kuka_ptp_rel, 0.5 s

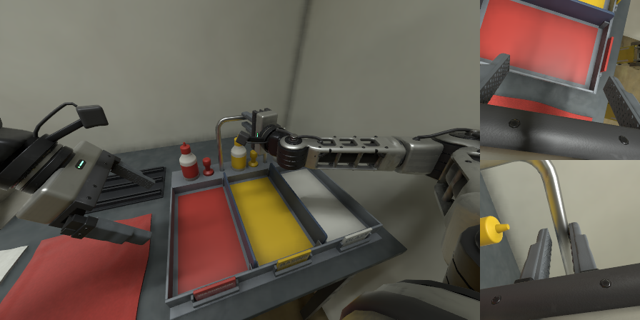R joints 71 71 -82 127 -14 -55 5, 543 -268 1042, 100 1 0, 0 1 100, 22. L joints 78 41 -61 119 104 -79 -18, 354 31 1009, -5 -58 -81, -100 9 0, 109. Torso joints 349. Base. Head -26 36. Camera 119 -38 1238, 73 -36 -59, -44 -90 0

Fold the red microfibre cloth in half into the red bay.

R: PTP_REL {A1 -0.30, A2 0.61, A3 0.04, A4 1.02, A5 -0.28, A6 -0.41, A7 0.17}
R: GRIP(37.9)
L: GRIP(110.0)
